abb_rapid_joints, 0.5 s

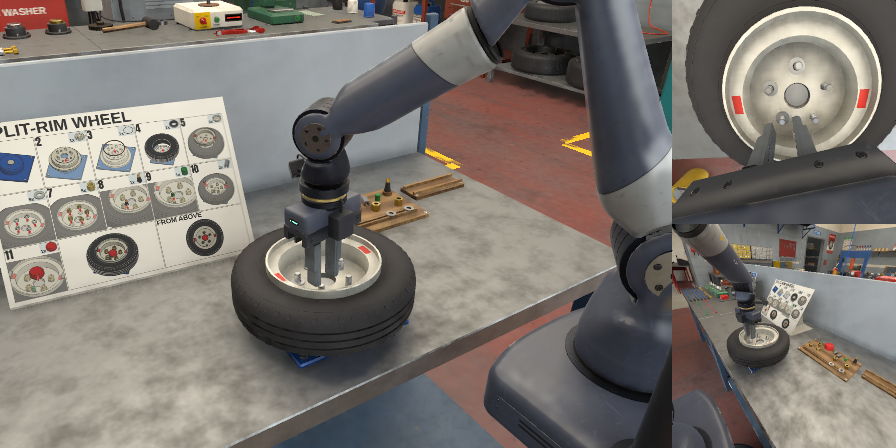R joints -40 33 92 0 55 27, 394 279 104, 0 0 -100, 22 -98 0, 27. Torso joints 530. Base. Camera -202 661 573, 73 -49 -48, -55 -83 2
MoveAbsJ [-39.8,33.4,91.7,0.0,54.5,27.3], vmax, fine, tool0;
g_MoveTo 26.5;
Set_torso [530.0];
Set_base [0.0,0.0,0.0];

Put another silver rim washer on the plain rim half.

MoveAbsJ [-27.5,31.5,89.8,0.1,58.5,14.9], vmax, fine, tool0;
